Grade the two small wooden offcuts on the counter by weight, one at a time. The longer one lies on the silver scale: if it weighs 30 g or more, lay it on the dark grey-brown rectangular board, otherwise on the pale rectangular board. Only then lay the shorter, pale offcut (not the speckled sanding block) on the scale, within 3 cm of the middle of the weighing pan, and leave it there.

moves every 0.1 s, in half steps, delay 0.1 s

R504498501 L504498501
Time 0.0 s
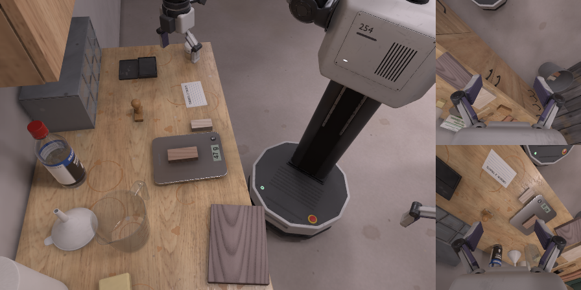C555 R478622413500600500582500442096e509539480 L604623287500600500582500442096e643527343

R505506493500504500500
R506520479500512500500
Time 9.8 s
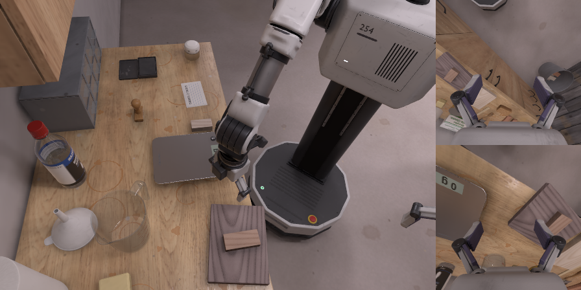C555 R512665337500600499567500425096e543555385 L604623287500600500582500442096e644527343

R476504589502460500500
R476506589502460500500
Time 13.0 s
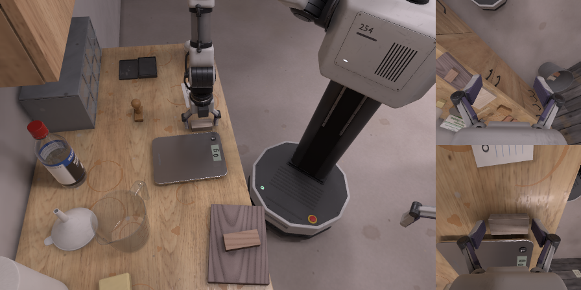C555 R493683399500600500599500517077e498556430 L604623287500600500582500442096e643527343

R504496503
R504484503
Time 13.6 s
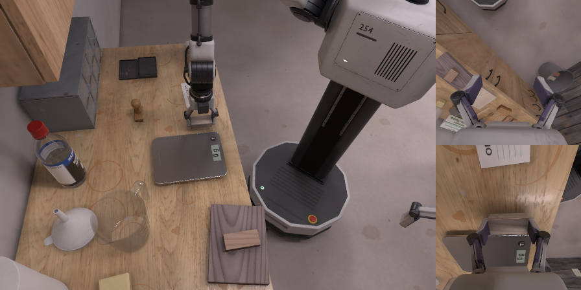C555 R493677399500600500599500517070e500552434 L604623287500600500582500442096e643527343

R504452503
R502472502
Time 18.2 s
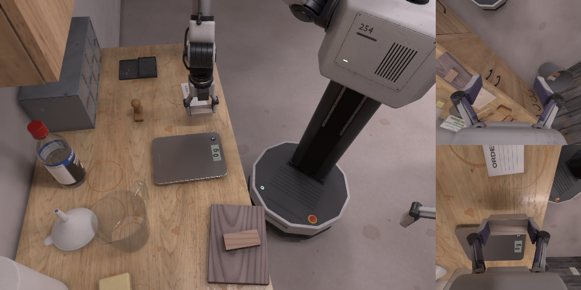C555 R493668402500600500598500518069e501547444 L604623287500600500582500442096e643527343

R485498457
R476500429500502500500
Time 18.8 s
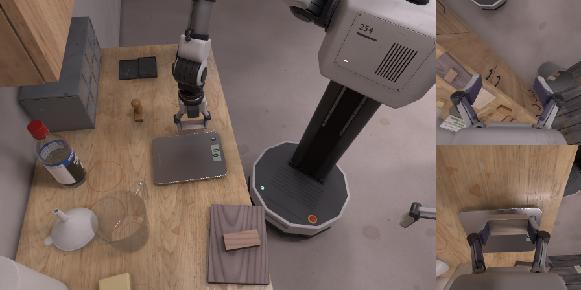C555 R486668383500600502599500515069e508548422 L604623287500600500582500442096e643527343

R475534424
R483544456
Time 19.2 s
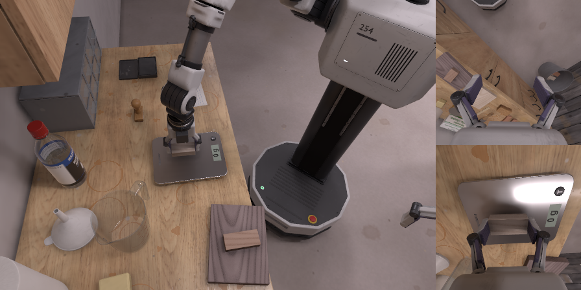C555 R480674367500600501599500514069e510558407 L604623287500600500582500442096e643527343

R502510502
R502500502500500500500
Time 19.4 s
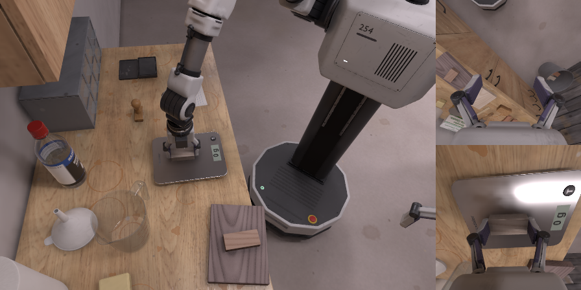C555 R480678367500600500599500514069e510561406 L604623287500600500582500442096e644527343

R502500502
hold
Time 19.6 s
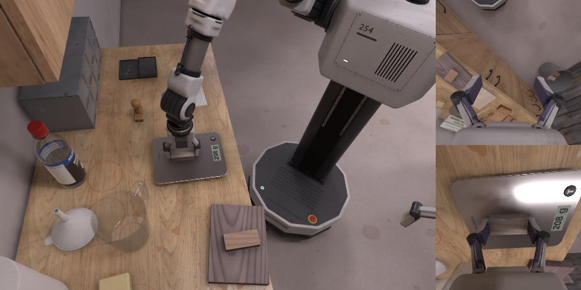C555 R480678367500600500599500514069e510561406 L604623287500600500582500442096e644527343

hold
R502500502500500500527
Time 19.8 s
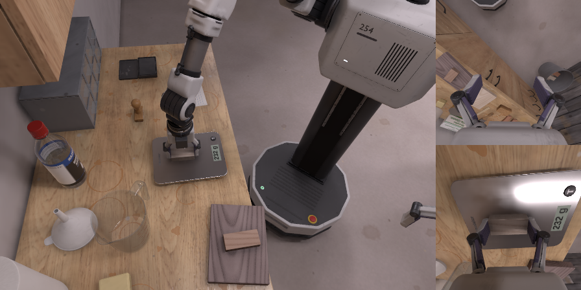C555 R480678367500600500599500514069e510561406 L604623287500600500582500442096e643527343

hold
hold
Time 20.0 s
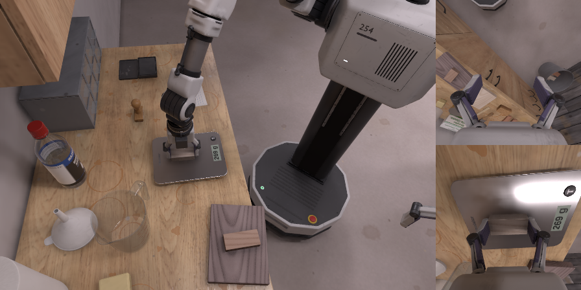C555 R480678367500600500599500514073e510561406 L604623287500600500582500442096e643527343

hold
R502494502
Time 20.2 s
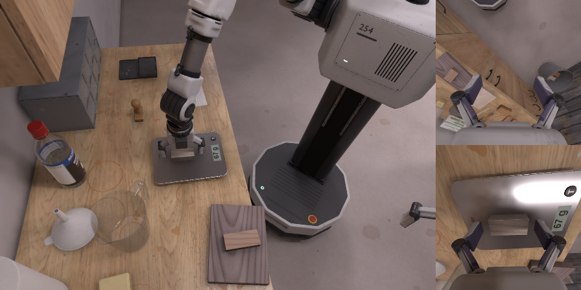C555 R480678367500600500599500513096e510561406 L604623287500600500582500442096e643527343

R504476503
R505454505
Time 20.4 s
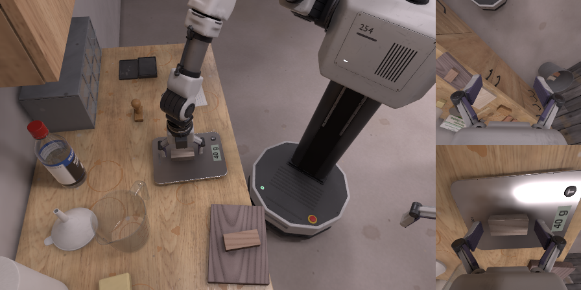C555 R480678367500600500599500514096e510561406 L604623287500600500582500442096e643527343

R510428510
R519414518
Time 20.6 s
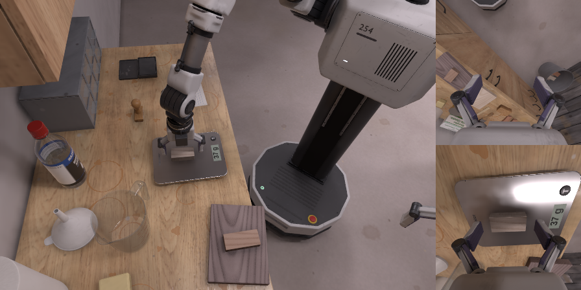C555 R480674367500600500599500514096e510558407 L604623287500600500582500442096e643527343

R530412528
R536418535
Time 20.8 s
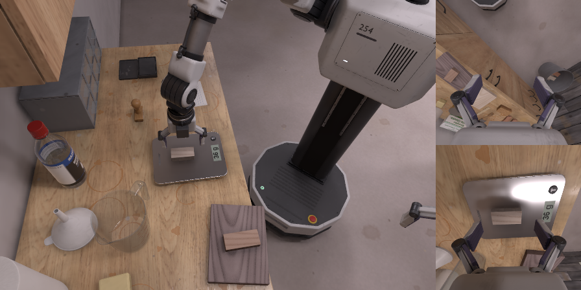C555 R482666369500600500599500513096e512551411 L604623287500600500582500442096e643527343

R536434535
R530452528
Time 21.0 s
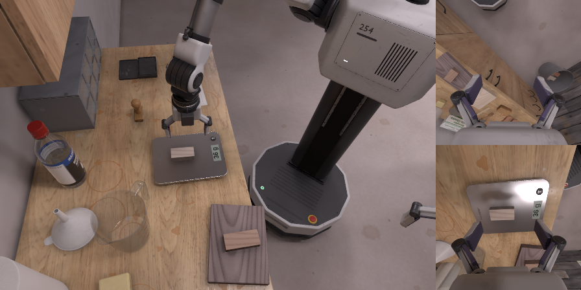C555 R485657372500600499599501513096e515544417 L604623287500600500582500442096e643527343

R518474515
hold
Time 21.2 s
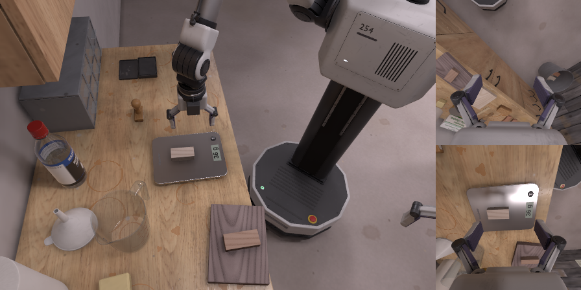C555 R488652375500600499599501513096e517539421 L604623287500600500582500442096e643527343

hold
R502500502
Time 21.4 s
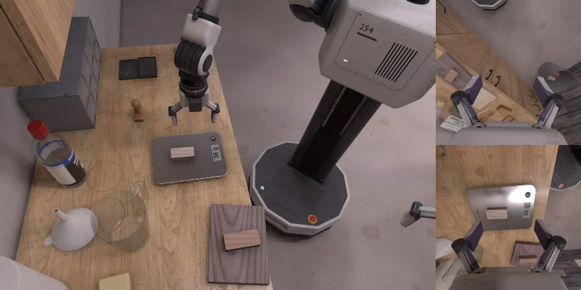C555 R489651376500600500599500513096e518538421 L604623287500600500582500442096e643527343

hold
hold
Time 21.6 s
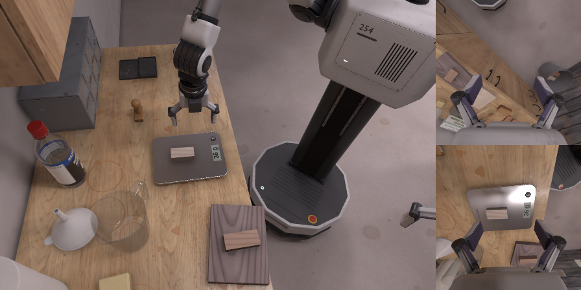C555 R489651375500600500599500513096e518538421 L604623287500600500582500442096e643527343

hold
hold
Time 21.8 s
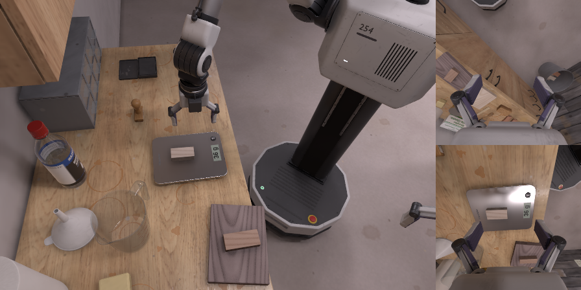C555 R489651376500600500599500514096e518538421 L604623287500600500582500442096e643527343

hold
hold
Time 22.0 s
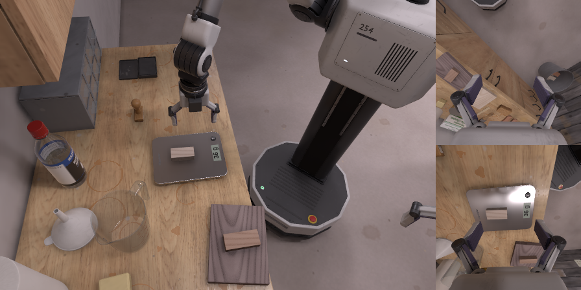C555 R489651376500600500599500513096e518538421 L604623287500600500582500442096e643527343

hold
hold
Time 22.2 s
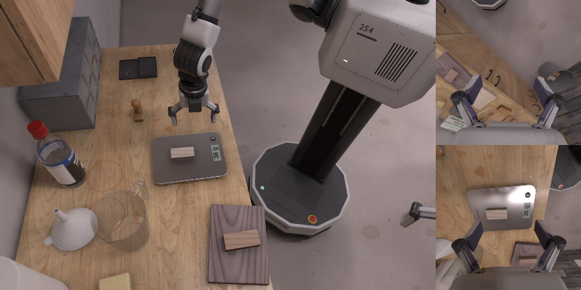C555 R489651376500600500599500513096e518538421 L604623287500600500582500442096e643527343

hold
hold
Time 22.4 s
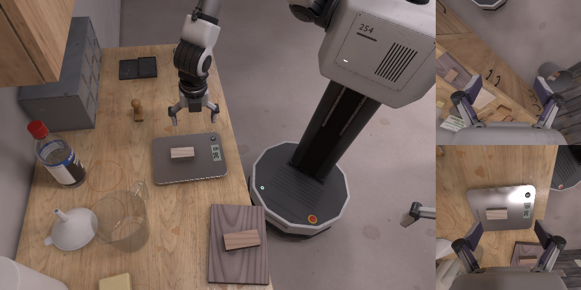C555 R489651376500600500599500514096e518538421 L604623287500600500582500442096e643527343

hold
hold
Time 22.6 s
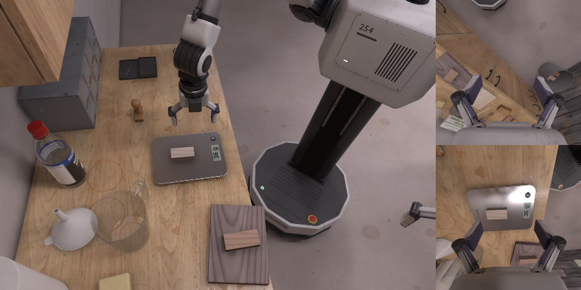C555 R489651376500600500599500514096e518538421 L604623287500600500582500442096e643527343

done
